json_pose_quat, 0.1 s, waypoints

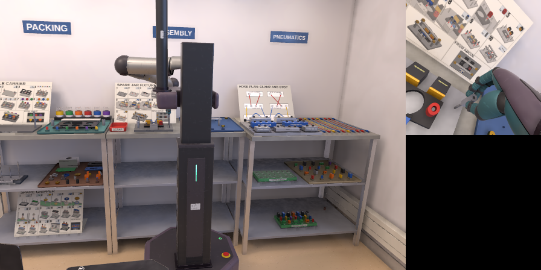R 493 101 103, 8 1 -100, 100 1 8, 7, tips 15 37 124, 24 58 126, 6 59 125, -10 43 56, -22 42 51. Base. Camera -1489 186 472, 96 -15 -25, -15 -99 3
{"arm": {"position": [0.493, 0.101, 0.103], "rotation": [0.026, 0.705, 0.708, 0.033], "gripper": 0.007, "thumb": [0.015, 0.037, 0.124], "index": [0.024, 0.058, 0.126], "middle": [0.006, 0.059, 0.125], "ring": [-0.010, 0.043, 0.056], "little": [-0.022, 0.042, 0.051]}, "base": [0.000, 0.000, 0.000]}

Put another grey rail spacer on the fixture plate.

{"arm": {"position": [0.493, 0.101, 0.083], "rotation": [0.021, 0.705, 0.709, 0.028], "gripper": 0.000, "thumb": [0.018, 0.051, 0.120], "index": [0.022, 0.050, 0.123], "middle": [0.006, 0.053, 0.123], "ring": [-0.010, 0.044, 0.056], "little": [-0.021, 0.042, 0.051]}, "base": [0.001, 0.000, 0.001]}
